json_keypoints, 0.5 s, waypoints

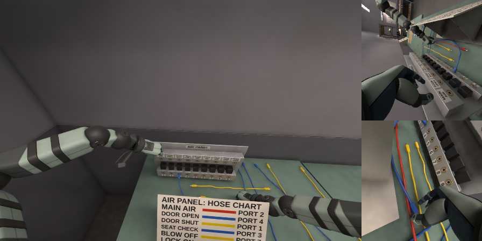R 443 -288 847, -5 -11 -99, 83 55 -10, 15, tips 13 20 105, 13 59 105, 6 36 62, -9 34 55. L 506 161 1134, 50 0 -86, -1 100 0, 16, tips 12 -19 104, 13 -60 106, 5 -36 62, -9 -34 55. Base. Camera 142 9 1593, 81 9 -58, 11 -99 0
{"right": {"points": [449.4, -274.0, 965.8, 428.9, -297.3, 848.6, 458.0, -278.0, 844.9], "thumb": [12.7, 19.8, 104.6], "index": [13.0, 58.7, 105.3], "middle": [5.5, 36.2, 62.3], "ring": [-8.6, 34.0, 55.2]}, "left": {"points": [445.8, 160.8, 1237.3, 506.0, 179.2, 1133.5, 506.2, 142.9, 1133.6], "thumb": [12.0, -19.3, 104.2], "index": [12.9, -60.0, 105.6], "middle": [5.3, -36.4, 62.4], "ring": [-8.8, -33.7, 55.0]}, "base": [0.0, 0.0, 0.000]}

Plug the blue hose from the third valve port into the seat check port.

{"right": {"points": [448.8, -271.9, 956.2, 428.4, -295.2, 839.0, 457.3, -276.0, 835.3], "thumb": [12.6, 20.1, 104.4], "index": [13.7, 58.6, 105.4], "middle": [5.5, 36.0, 62.2], "ring": [-8.6, 34.0, 55.3]}, "left": {"points": [445.9, 160.9, 1237.3, 506.0, 179.2, 1133.5, 506.3, 143.0, 1133.6], "thumb": [12.2, -20.0, 104.3], "index": [12.8, -59.6, 105.5], "middle": [5.2, -36.6, 62.3], "ring": [-8.8, -33.6, 54.6]}}
